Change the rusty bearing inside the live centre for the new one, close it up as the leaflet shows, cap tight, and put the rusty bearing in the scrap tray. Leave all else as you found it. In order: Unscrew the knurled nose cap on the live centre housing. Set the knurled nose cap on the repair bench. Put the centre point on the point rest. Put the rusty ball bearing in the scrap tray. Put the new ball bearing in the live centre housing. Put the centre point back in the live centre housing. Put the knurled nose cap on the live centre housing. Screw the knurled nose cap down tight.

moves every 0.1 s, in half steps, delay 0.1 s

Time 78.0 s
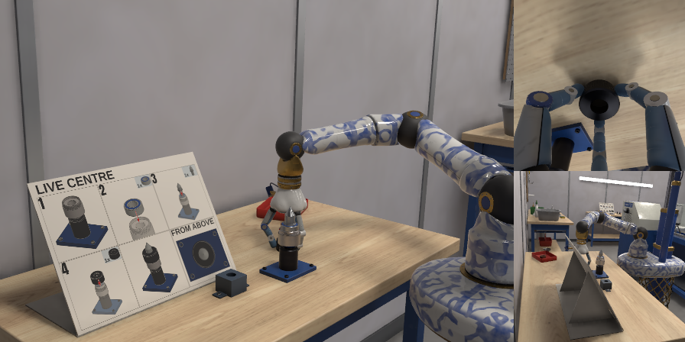C513 R525637633500600500600500501051t500466646i529517646m471517646e604566651

R501470496500498500500
R499446486500494500500
R497420470500488500500
R500404457500484500500e494458479
R500400452500482500500e491460476
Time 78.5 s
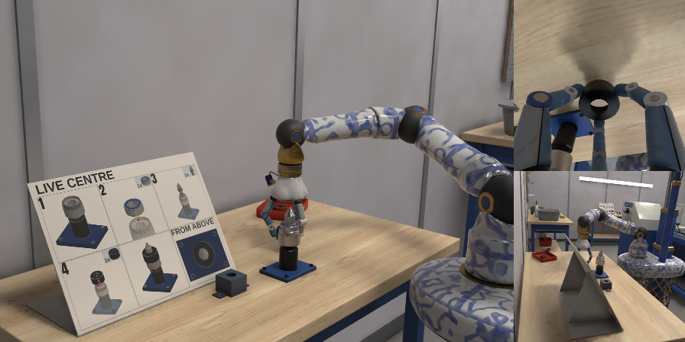C513 R525626629500600500600500506051t500466646i529517646m471517646e604561649

R499402449500480500500e487460473
R498402445498478499500
R499406441498478499500
R497408436500478500500
R498418432501476498500e472476465
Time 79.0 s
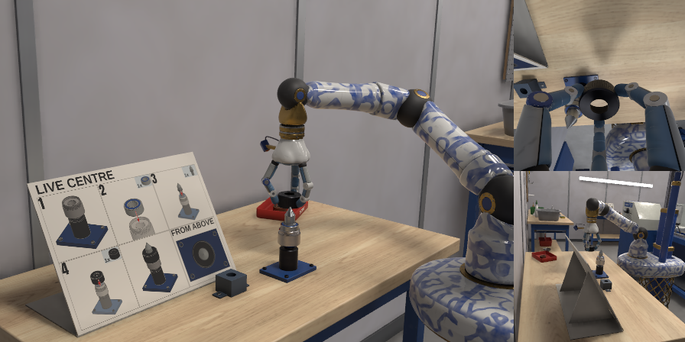C513 R525603617500600500597500522051t500466646i529517646m471517646e601550641

R499434428501472498500e459504474
R498474435498476499500e458524487
R498528453498482499500e473530500
R500560473500490500500e488530511
R501568490500496500500
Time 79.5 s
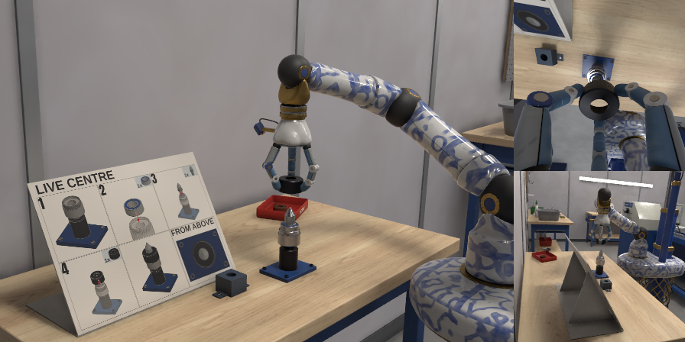C513 R524589599500600500590500543051t500466646i529517646m471517646e593551636

R501556498
R502532501
R500512500
R500504500
R500500500
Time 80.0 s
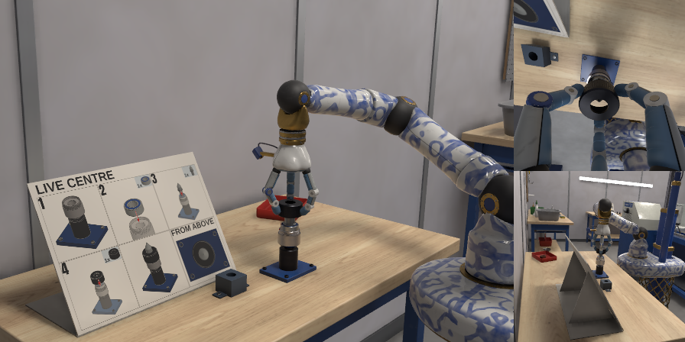C513 R524602597500600500589500546051t500466646i529517646m471517646e592556639

Ri482488493
hold
R502506501
R502520501
R500528500
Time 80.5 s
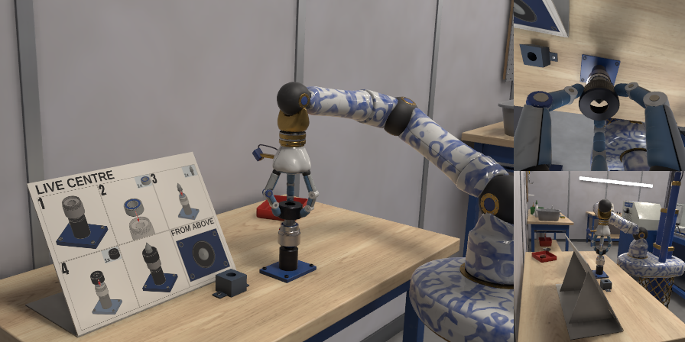C513 R524603597500600500589500546051t500466646i529516646m471517646e592556639

R500528500
R501524498
R501518498
R500514500e499514507
R502510501
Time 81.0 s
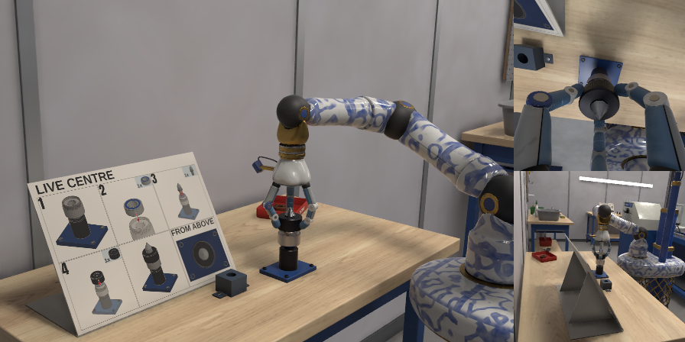C513 R524611597500600500589500546051t500466646i529516646m471517646e592559640

R502506501500502500500
R502504501500504500500
R500502500500518500500
R500502500500538500500
R500502500500562500500
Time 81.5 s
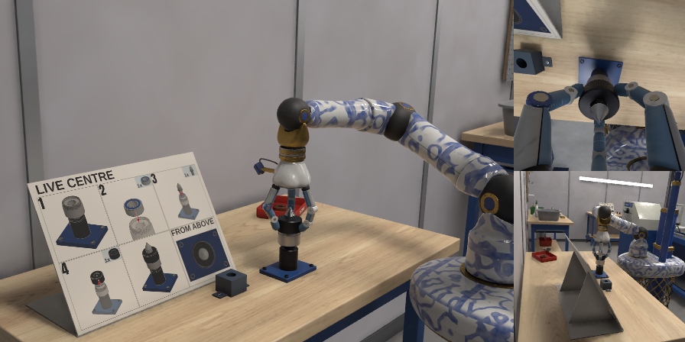C513 R524612597500600500593500538051t500466646i529516646m471517646e592560641

R502502501498586499500e505482494
R500502500498602499500
R500502500500608500500
R500502500501608498500e509470487
R502502501498608499500
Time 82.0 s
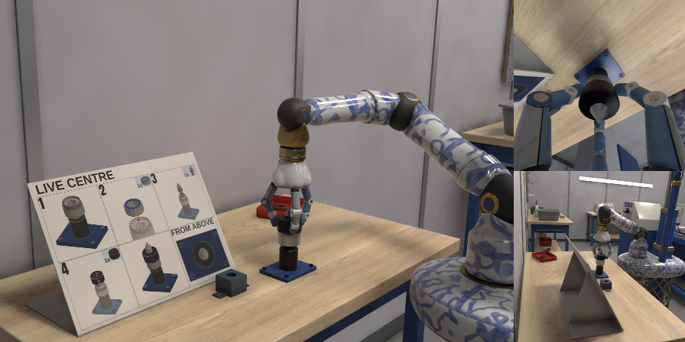C513 R524612597499600500590501456051t500466646i529516646m471516646e594553639

R500502503498608499500
R499502502500608500500e507470482
R499502502500608500500
R500502503498608499500m517488493
R500502503498608499500e506468478
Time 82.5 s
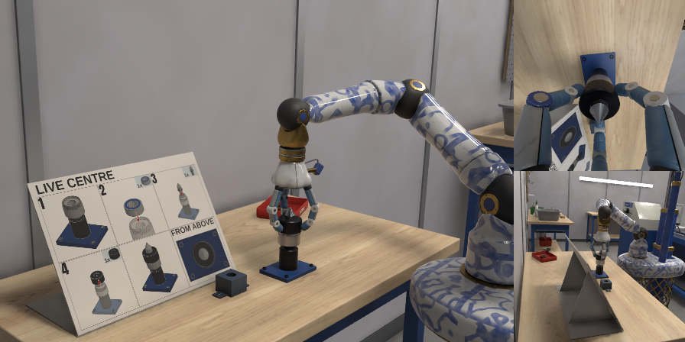C513 R524612597500600500513500401051t500466646i529516646m471517646e596545634

R500502503500608500500
R500502503500608500500e505470476
R500502503500610500500
R500502503498606499500
R500502503500606500500e504474471
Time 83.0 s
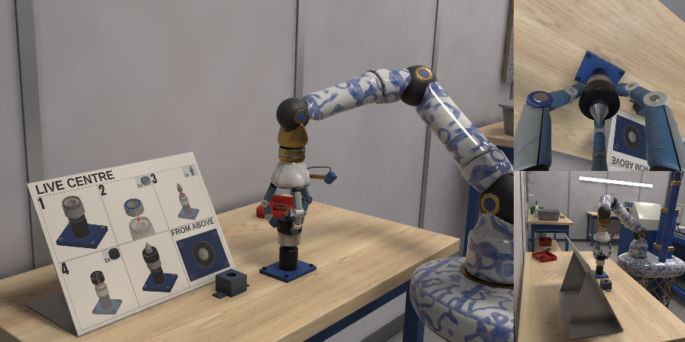C513 R524612597500600500424500435051t500466646i529516646m471517646e598536627

R500502503500608500500
R500502503500608500500
R500502503500608500500
R502502504500608500500e502478470
R502502504500608500500
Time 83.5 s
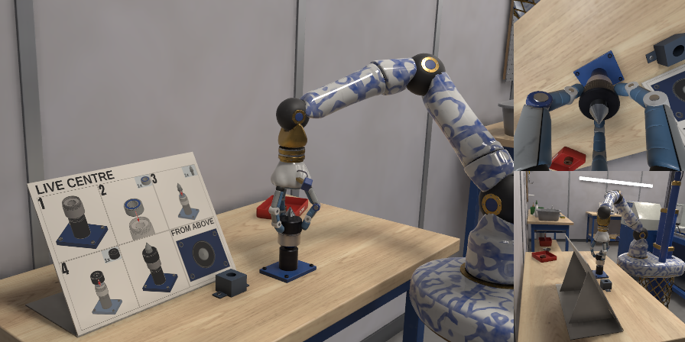C513 R524612597500600500404500528051t500466646i530516646m472517646e599528618

R502502504500608500500
R500502503500608500500e501484469
R500502503500608500500t500516495i480490493m516488494
R502502504501606498500
R502502504501608498500
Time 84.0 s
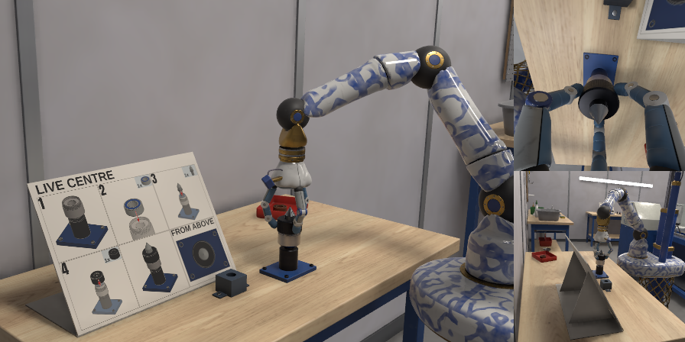C513 R524612597500600499470501596051t500465646i530515646m471516646e600524610

R502502504500608500500e500490476
R502502504500608500500
R500502503501608498500
R502502501501606498500i482491493
R502502501500608500500
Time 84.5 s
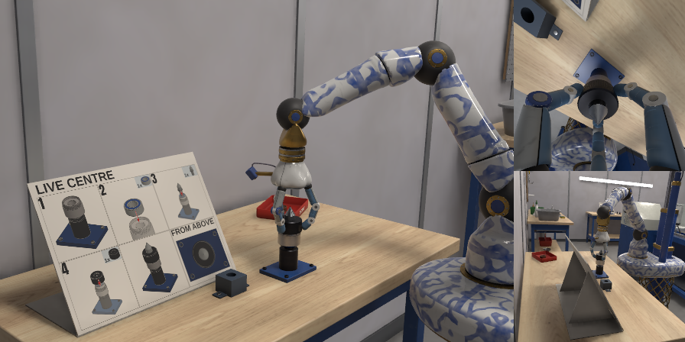C513 R524612597500600499564500577051t500465646i528516646m470515646e600521603

R500502503500608500500
R500502503501584498500i484490493m519490493
R500502503501542498500
hold
hold
